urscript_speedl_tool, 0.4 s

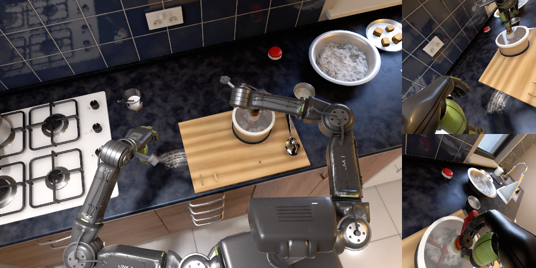R 160 1102 658, 0 100 -1, 78 1 62, 21, tips 16 29 124, 23 65 125, 7 65 125, -10 41 57, -22 41 51. L -218 1024 461, 4 100 1, -28 3 -96, 73, tips 15 -2 125, 21 -90 125, 4 -91 125, -13 -91 121, -28 -90 109. Base. Camera 1263, -4 89 45, 100 4 0

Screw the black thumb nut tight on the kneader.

speedl(in_tool([0.000, 0.002, -0.001, 0.00, 0.01, 0.92]), a=5) # right
rq_move(240) # right
set_thumb([0.000, 0.000, 0.000]) # right
set_index([0.000, 0.000, 0.000]) # right
set_middle([0.000, 0.000, 0.000]) # right
set_ring([0.000, 0.000, 0.000]) # right
set_little([0.000, 0.000, 0.000]) # right
speedl(in_tool([0.000, -0.001, 0.000, 0.00, 0.00, 0.00]), a=5) # left
rq_move(62) # left
set_thumb([0.000, 0.000, 0.000]) # left
set_index([0.000, 0.000, 0.000]) # left
set_middle([0.000, 0.000, 0.000]) # left
set_ring([0.000, 0.000, 0.000]) # left
set_little([0.000, 0.000, 0.000]) # left
set_base([0.000, 0.000, 0.000])
